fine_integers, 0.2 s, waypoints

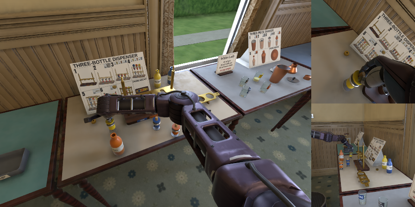R 606 7 108, 1 0 -100, 100 3 1, 5, tips 13 37 103, 19 58 107, 3 51 106, -8 34 56, -18 33 50. Base. Head -23 43. Camera 128 -34 615, 67 -28 -68, -39 -92 0
60562,746,10818,21841,22538,71,501,1271,3701,10323,1888,5788,10693,314,5136,10596,-818,3378,5573,-1793,3275,5037,0,0,0,-3977,7517

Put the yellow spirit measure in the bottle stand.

60482,-1532,11351,22512,21949,254,0,1131,4565,9949,1848,5315,10618,373,4651,10412,-823,3314,5515,-1729,3276,5004,0,2,1,-3971,7517
